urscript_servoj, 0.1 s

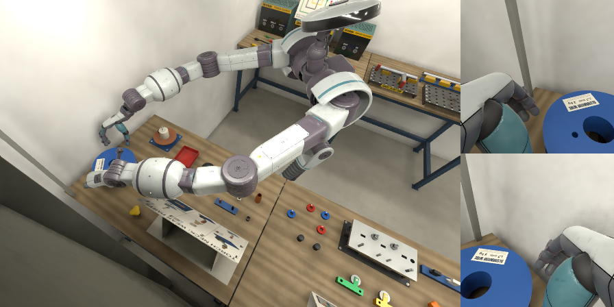R joints 92 19 -77 55 57 -46 59, 1012 -28 111, 7 40 -91, 98 -18 0, 83, tips 22 6 153, 30 110 154, 6 109 154. L joints 98 29 -89 49 90 -37 30, 1021 194 110, 3 -40 -91, -100 -7 0, 83, tips 22 -6 153, 30 -110 155, 6 -110 154. Torso joints 506. Base. Camera 610 758 1000, -15 -58 -80, -98 17 6
servoj([1.6143, 0.3325, -1.3379, 0.9539, 1.0034, -0.8005, 1.0316]) # right
rq_move(77) # right
set_thumb([0.022, 0.006, 0.153]) # right
set_index([0.030, 0.110, 0.154]) # right
set_middle([0.006, 0.109, 0.154]) # right
servoj([1.7159, 0.5048, -1.5596, 0.8523, 1.5761, -0.6463, 0.5201]) # left
rq_move(77) # left
set_thumb([0.022, -0.006, 0.153]) # left
set_index([0.030, -0.110, 0.155]) # left
set_middle([0.006, -0.110, 0.154]) # left
set_torso([0.506])
set_base([0.000, 0.000, 0.0000])

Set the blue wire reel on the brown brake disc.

servoj([1.5867, 0.3230, -1.3365, 0.9346, 0.9877, -0.7736, 1.0294]) # right
rq_move(76) # right
set_thumb([0.021, 0.006, 0.153]) # right
set_index([0.030, 0.109, 0.154]) # right
set_middle([0.006, 0.110, 0.154]) # right
servoj([1.6832, 0.4789, -1.5410, 0.8030, 1.5854, -0.6299, 0.4796]) # left
rq_move(73) # left
set_thumb([0.022, -0.004, 0.153]) # left
set_index([0.030, -0.112, 0.155]) # left
set_middle([0.006, -0.111, 0.154]) # left
set_base([0.000, 0.000, 0.0001])
